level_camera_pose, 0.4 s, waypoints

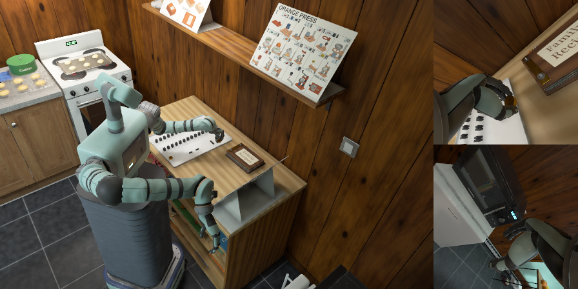R -2 993 628, -23 95 -18, 59 -1 -81, 55, tips 13 6 105, 18 73 105, 4 74 106. L 54 1301 1549, 0 100 0, -63 -1 -78, 17, tips 13 -23 105, 20 -54 105, 6 -53 105. Base. Camera 1391, 2 65 76, 100 -3 0
R500748407477595482559499419055t500500500i500500500m500500500 L513825637500600500437499422017t500500500i500500500m500500500 B500500500

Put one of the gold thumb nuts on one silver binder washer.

R499748407477596482559499419055 L539823642500600500478500403002t501490498i499505499m500504498
